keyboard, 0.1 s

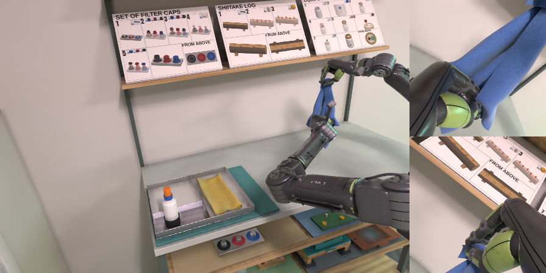R 470 274 1088, -40 74 54, -44 -67 60, 0, tips 16 33 123, 23 45 124, 6 43 123, -10 43 56, -22 42 51. L 510 449 1065, 82 26 51, 53 0 -85, 0, tips 13 -55 118, 22 -52 125, 5 -39 117, -10 -43 56, -22 -42 51. Base. Camera 699, -4 41 91, 100 9 0

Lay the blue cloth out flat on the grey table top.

R> d3 f1 w1 L> a2 r1 s1 j1
